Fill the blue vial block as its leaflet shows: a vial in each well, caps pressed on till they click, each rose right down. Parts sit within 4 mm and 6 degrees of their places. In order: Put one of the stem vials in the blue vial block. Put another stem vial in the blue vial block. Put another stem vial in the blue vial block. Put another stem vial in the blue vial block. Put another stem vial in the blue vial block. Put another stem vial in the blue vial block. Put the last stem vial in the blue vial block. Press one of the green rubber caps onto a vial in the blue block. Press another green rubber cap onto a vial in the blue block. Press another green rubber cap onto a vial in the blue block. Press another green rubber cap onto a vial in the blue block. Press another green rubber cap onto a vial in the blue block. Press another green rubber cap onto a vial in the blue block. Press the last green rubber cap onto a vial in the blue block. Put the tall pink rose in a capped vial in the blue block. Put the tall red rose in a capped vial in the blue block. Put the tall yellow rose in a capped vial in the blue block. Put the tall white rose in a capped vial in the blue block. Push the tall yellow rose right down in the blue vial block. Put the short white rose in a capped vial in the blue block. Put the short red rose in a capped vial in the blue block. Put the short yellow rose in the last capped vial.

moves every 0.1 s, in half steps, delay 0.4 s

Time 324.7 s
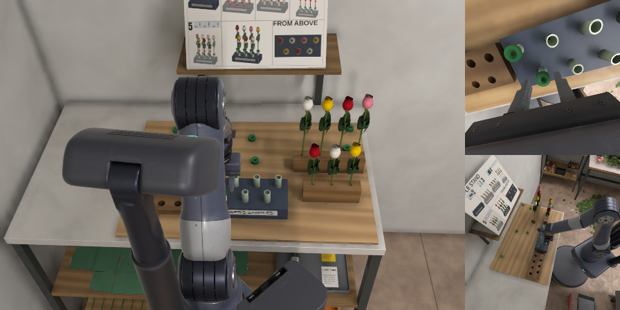C545 R482773485500600500600500494042e480649432

hold
hold
R506500509
R514502520
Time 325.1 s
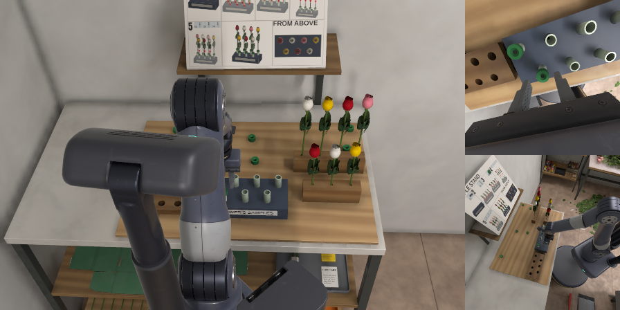C545 R483771485500600500600500494042e480648430

R525502540
R534502556
R537502564
R536500569
R536500571
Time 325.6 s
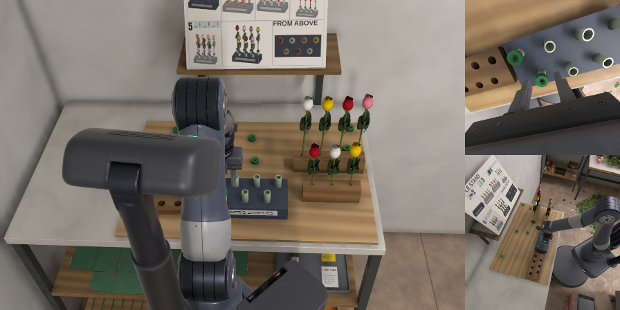C545 R485771489500600500600500494042e481649432

R538504571
R537512567
R537518564
R536524560
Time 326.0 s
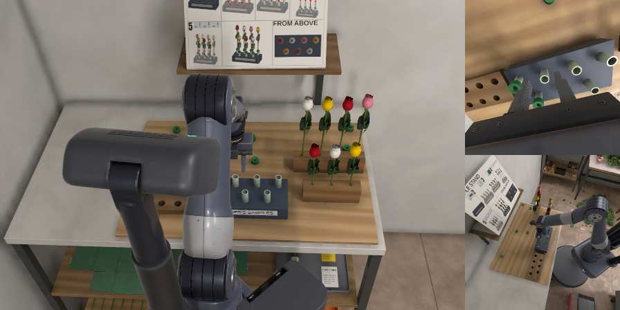C545 R492771503500600500600500494042e484654441

R534528559
R532536559
R527544554
R516554540
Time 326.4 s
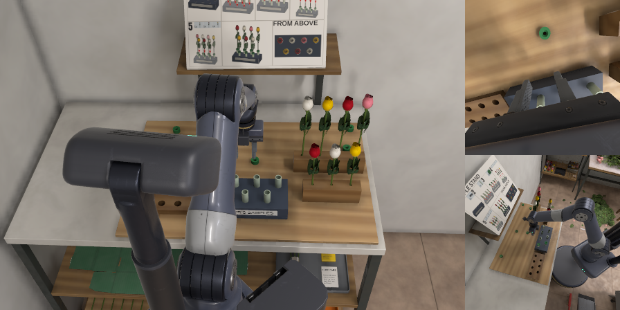C545 R500774518500600499600500494042e488663452

R507558524
R501546513
R500530506
R499514501
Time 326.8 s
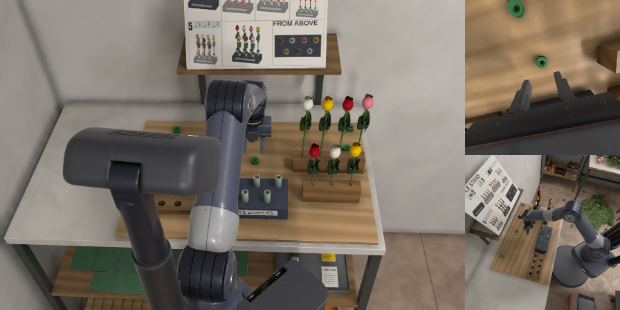C545 R506784531500600499600500494042e492675462

hold
hold
hold
hold
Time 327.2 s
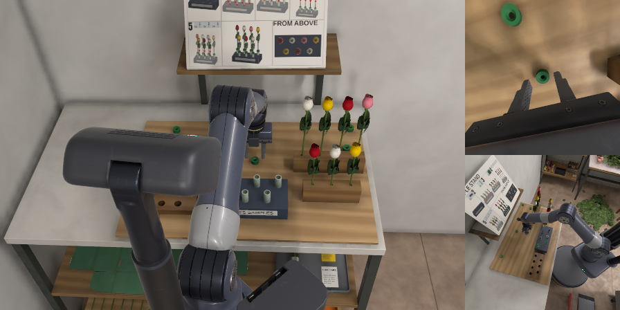C545 R507793534500600499600500494042e494683468

hold
hold
R500496497
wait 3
R500504497
R500510497
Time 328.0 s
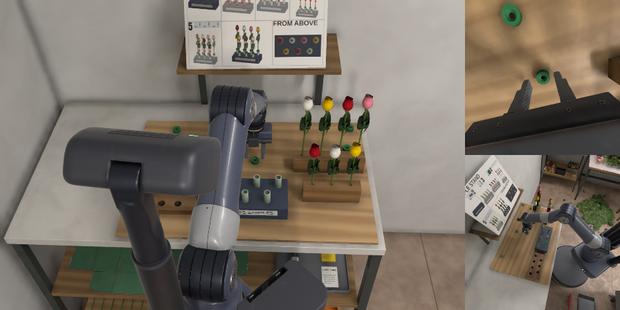C545 R507793534500600500600500494042e493683468

R500518497
R501522496
R501518499
R501512499
hold
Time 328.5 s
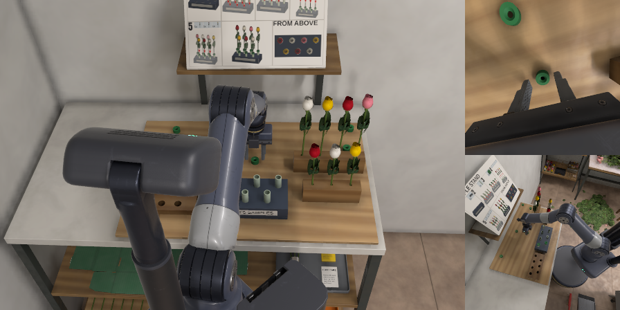C545 R507794534500600500600500494042e494683468

hold
R499498499
hold
R499500499500500500460
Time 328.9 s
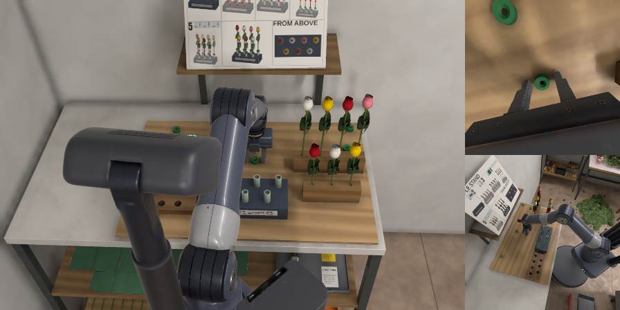C545 R507798533500600500600500494042e494686469

R499500499500500500460
R500498497500500500460
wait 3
R500498500500500500463
hold
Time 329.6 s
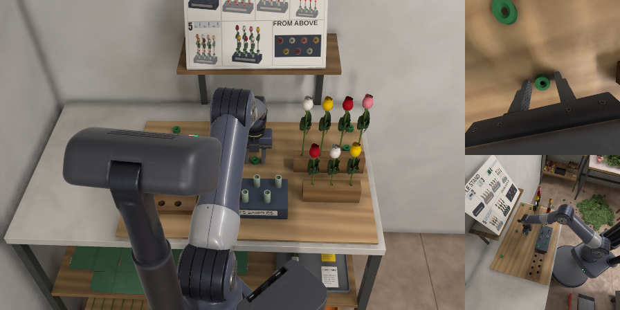C545 R507798533500600500600500494042e494686469

hold
hold
hold
hold
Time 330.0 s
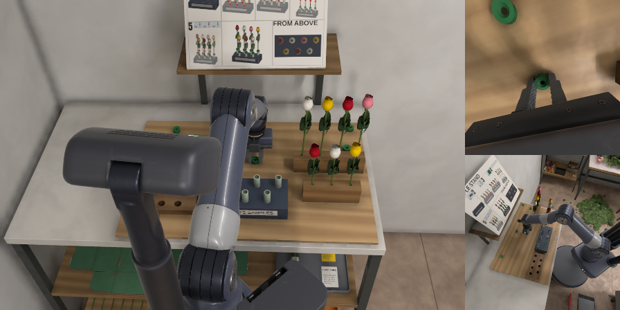C545 R507798533500600500600500494025e494686469

R499490496
R499476496
R500458492
R502446484
R508442470
R513448456
R521452449
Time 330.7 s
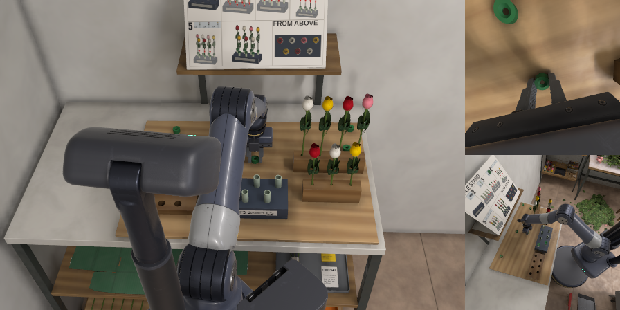C545 R507796533500600500600500494024e494684469

R522454448
R522454445
R522456445
R521458444
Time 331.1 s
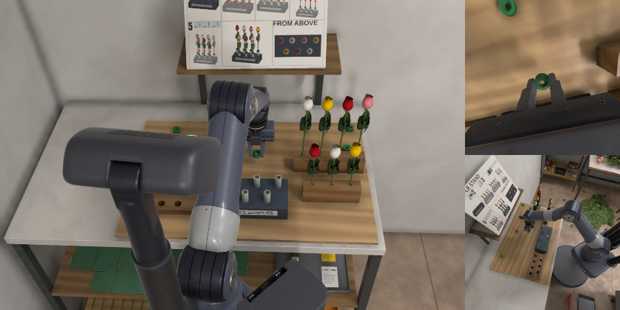C545 R509784527500600500600500494024e494674462

R522464442
R525478440
R529494438500500500500
R531508443
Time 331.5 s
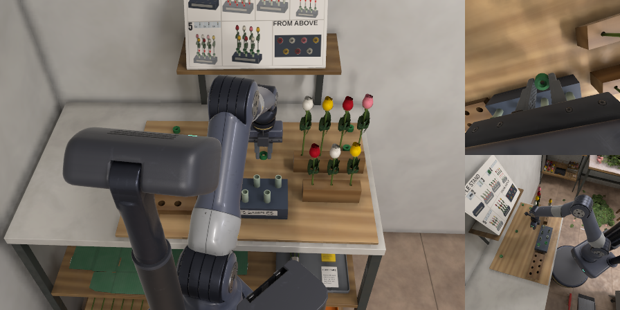C545 R514775516500600500600500494024e496664452

R525514451
R513518471
R504518490
R500512497
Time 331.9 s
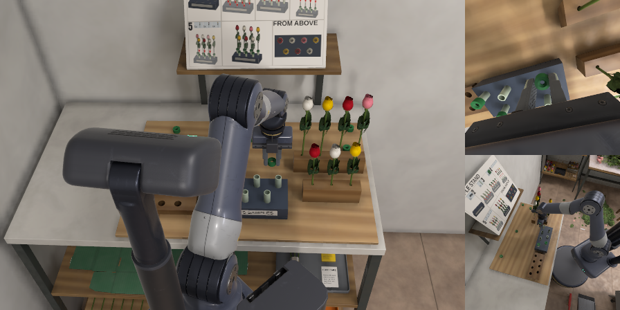C545 R520770503500600500600500494024e497657442

hold
hold
R497504500
R497508500
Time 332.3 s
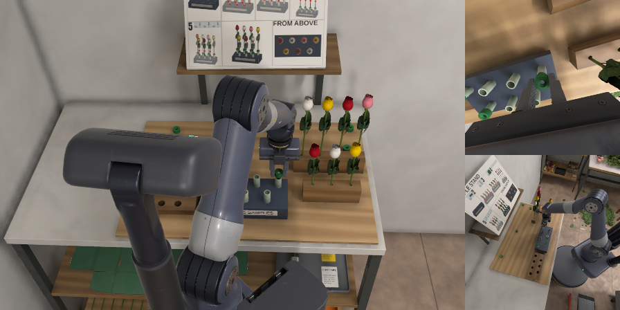C545 R524774497500600500600500494024e499657440

R499508501
R499506501
R500504500
R499506499
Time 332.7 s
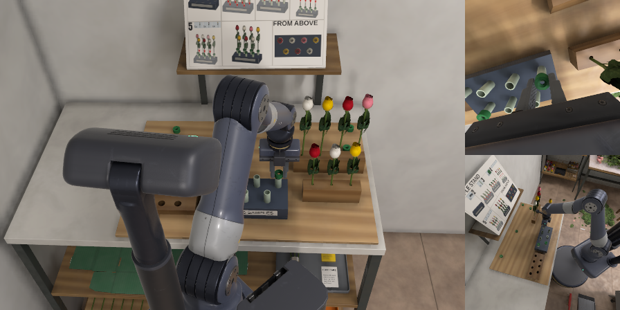C545 R524775496500600500600500494024e500657441

R499508499
R500508500
hold
hold
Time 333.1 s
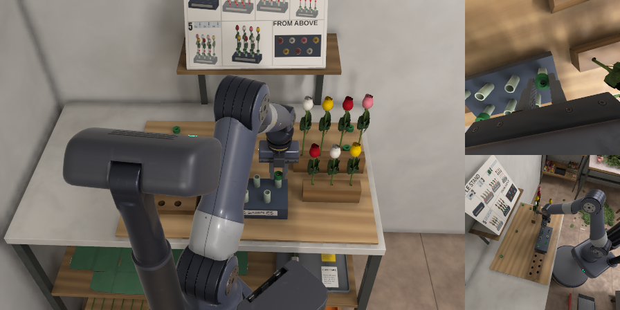C545 R523776497500600500600500494024e500658442

hold
R499502499
R499506499
R499508499
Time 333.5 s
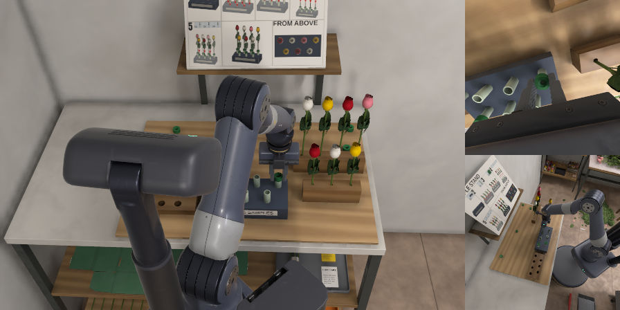C545 R523778497500600500600500494024e500658443

R497510500
R497512500
R497514497
hold
hold
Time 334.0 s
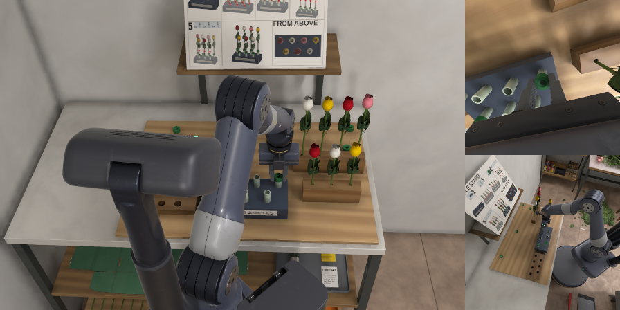C545 R523778497500600500600500494024e500659443

R499510499
hold
hold
hold
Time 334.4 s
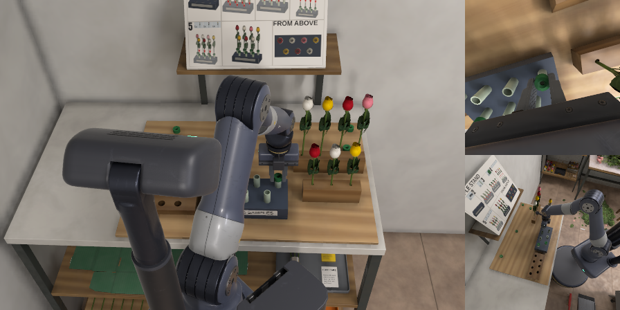C545 R523779497501600501600500494024e500659443

hold
R499504499
R499498499
R499488499
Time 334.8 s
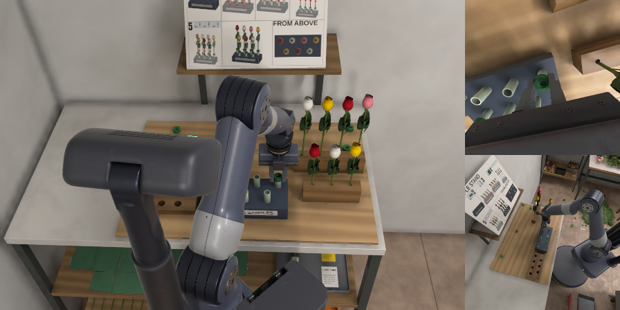C545 R523779497500600500600500494023e500659444

R499478499
R501478499
R501484499
hold
R499496499
hold
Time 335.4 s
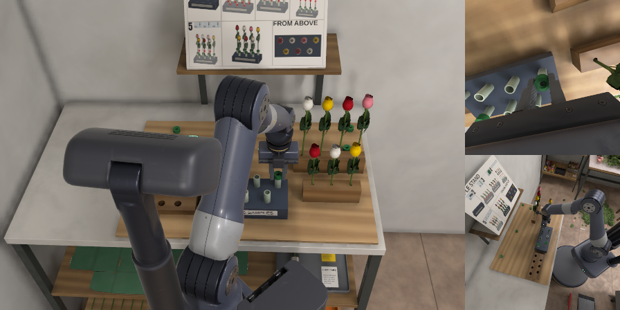C545 R523776497500600500600500494023e500658442

hold
hold
hold
R500500500
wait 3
R500504500
R500510500
R499514499
